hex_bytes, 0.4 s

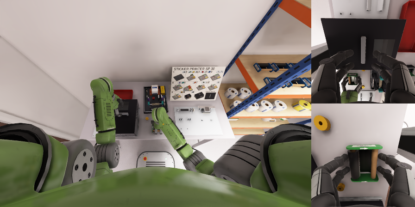R 20 807 247, 0 100 0, 1 0 -100, 72, tips 19 -44 146, 18 44 147, -18 44 146, -18 -43 147. L -253 637 315, 0 100 0, 0 0 100, 46, tips 18 31 147, 18 -31 146, -18 -31 147, -18 31 146. Base. Head 0 60. Camera 825, 0 87 50, 100 0 0

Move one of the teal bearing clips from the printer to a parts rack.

8008008008008008005D98007F08008008008008008008008007F1800800800800800800800A17800800800800800800800800800800800800800800800800800
